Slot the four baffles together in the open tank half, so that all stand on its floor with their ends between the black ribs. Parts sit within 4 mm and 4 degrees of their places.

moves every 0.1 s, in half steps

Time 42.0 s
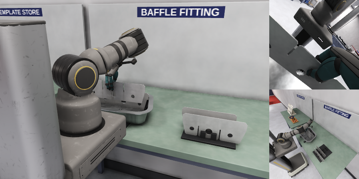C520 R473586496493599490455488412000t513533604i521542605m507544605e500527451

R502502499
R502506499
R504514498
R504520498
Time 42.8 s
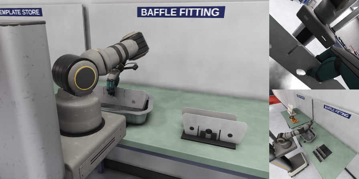C520 R474592496492599489455487412000t513533604i521542605m506544605e501530451

hold
hold
hold
R504504498501500502500
R507510497
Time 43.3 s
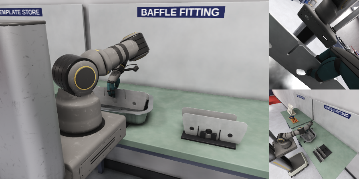C520 R475594495492599489455487412000t513533604i521542605m506544605e501531451

R507512497
R506508499501500502500
R504504500
R505502502
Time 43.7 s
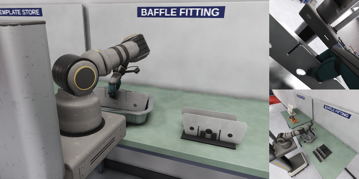C520 R476596495491599490455487412000t513533604i521542605m507544605e501532451

R504502500
R504502500
R504506500
R504510500
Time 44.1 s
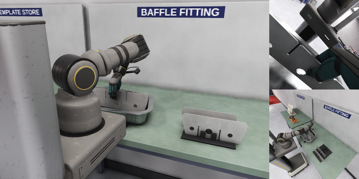C520 R476597495491599489455486412000t513533604i521542605m507544605e501532451

R502512499t505525487m497487492
R502512499
hold
R502502499
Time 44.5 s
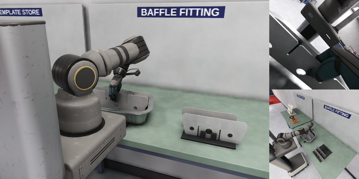C520 R476599495491599489455486412000t514533604i521542605m507544605e501533451

hold
hold
R502506499502500499500
R499512498505500498500
R499516498
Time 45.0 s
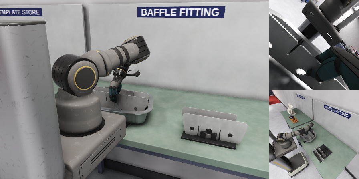C520 R476601495492599491455488411000t514533604i521542605m507544605e502533451

R499514498t504520491i496488494m498490494
Rt501507498i499496499m499497499
Rt500499500i501500500m500501500
Rt500499500i503501500m500501500
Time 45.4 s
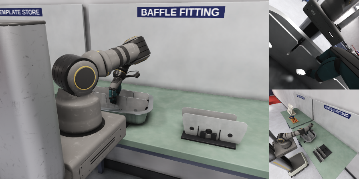C520 R476602495492599492455489411001t513531604i520543606m507545605e502534451

Rt500499499i502504500m500502499
Rt500499499i500501499m500502499
Rt500495500i501508500m500507500
Rt500488500i500517498m500511501
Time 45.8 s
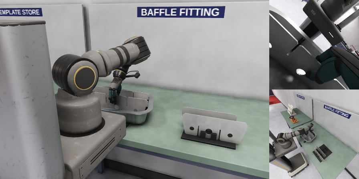C520 R476602495492599492455489411007t513528604i520546606m507549604e502534451

Rt500491501m499510501
Rt500496500i500509499
Ri500502501m498502500
hold
hold
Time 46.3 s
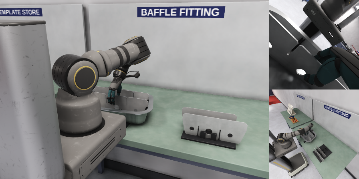C520 R476602495492599492455489411023t513521604i520558605m505557605e502534451

hold
R502482499
R502460499
R500430500
R504410498500502500500e506462484
